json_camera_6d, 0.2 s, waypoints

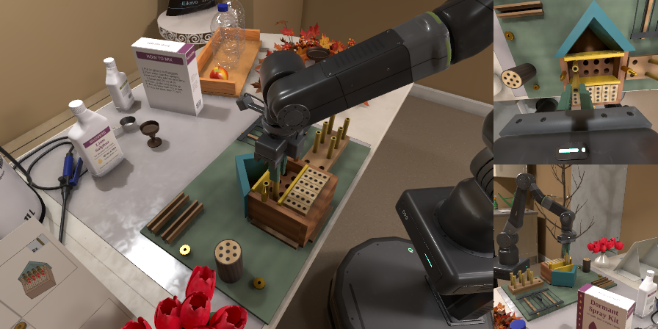R 66 17 649, 2 69 73, 57 -61 56, 14. Camera 671, -2 -69 -73
{"arm": {"position": [0.066, 0.017, 0.649], "rotation": [-0.823, -0.399, 0.404, 0.567, -0.608, 0.555], "gripper": 0.014}}

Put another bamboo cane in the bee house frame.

{"arm": {"position": [0.071, 0.034, 0.667], "rotation": [-0.820, -0.400, 0.410, 0.572, -0.605, 0.553], "gripper": 0.008}}
